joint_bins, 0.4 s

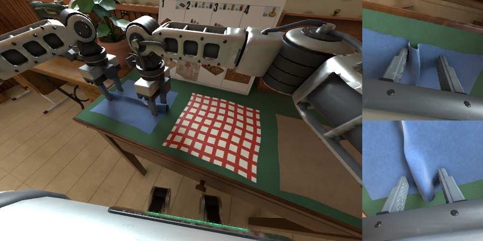R joints 93 -9 -89 73 -88 91 8, 398 127 793, 0 0 -100, 96 -27 0, 51. L joints 80 61 -73 100 86 -99 -68, 447 316 793, 0 1 -100, 96 -27 0, 49. Torso joints 228. Base. Head 8 52. Camera 113 10 1094, 61 9 -79, 14 -99 0

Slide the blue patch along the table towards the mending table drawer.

128 127 128 127 128 128 128 109 128 128 128 128 128 128 128 110 128 128 128 128 128 128
